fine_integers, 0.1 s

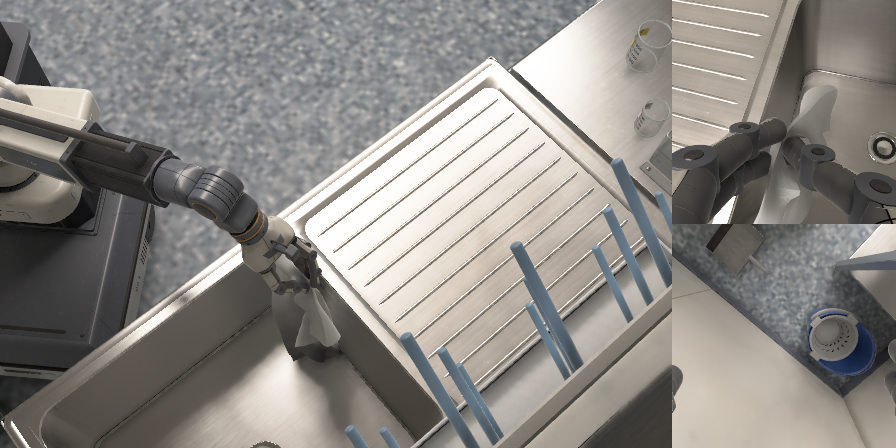R 629 23 1022, 0 0 -100, 0 100 0, 126, tips 0 -75 146, 12 74 147, -12 74 147. L 307 788 1069, 22 54 -81, 84 -52 -12, 1, tips 0 8 146, 12 -6 148, -12 -14 146. Camera 808 888 2418, -41 -4 -91, -9 100 0
62940,2319,102224,-1,-31402,19,12610,0,-7488,14559,1152,7362,14675,-1152,7362,14675,30715,78774,106899,-23551,-12542,-6541,73,0,772,14650,1151,-648,14827,-1152,-1374,14586

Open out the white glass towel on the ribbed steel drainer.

62932,2330,102225,-1,-31408,9,12610,0,-7487,14560,1152,7360,14675,-1151,7360,14675,29987,80265,104109,-22622,-13035,-6810,0,0,-237,14207,1152,407,14385,-1152,-1091,14493
